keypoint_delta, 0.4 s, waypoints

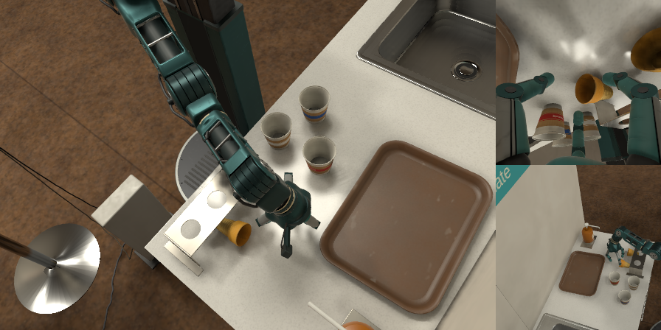R -52 865 361, -6 94 33, -81 -24 53, 84, tips 0 -50 153, 43 25 153, -43 25 153. Camera 1830, -14 86 48, 99 17 0

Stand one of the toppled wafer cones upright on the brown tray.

R496525507508499501500498505t500500500i500501500m500501500
